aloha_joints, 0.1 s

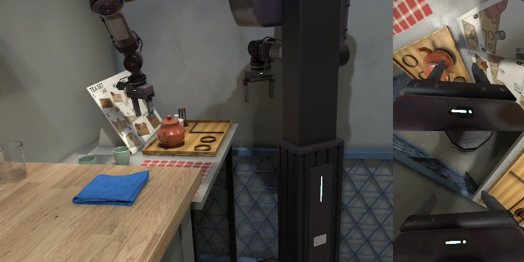R joints -4 1 -14 99 1 -95 14, 421 -137 132, 0 0 -100, 0 100 0, 110. L joints 60 70 -93 93 -53 -7 46, 417 370 138, 6 -11 -99, 89 46 0, 67. Torso joints 930. Base. Camera -1028 701 515, 89 -33 -30, -37 -93 -7
[1.041, 1.226, -1.619, 1.627, -0.930, -0.120, 0.810, 0.60, -0.069, 0.019, -0.245, 1.730, 0.009, -1.658, 0.237, 1.00, 0.930, 0.000, 0.000, 0.000]

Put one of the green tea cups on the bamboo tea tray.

[1.007, 1.330, -1.631, 1.650, -0.899, -0.101, 0.719, 0.60, -0.069, 0.018, -0.245, 1.730, 0.009, -1.658, 0.236, 1.00, 0.930, 0.000, 0.000, 0.000]
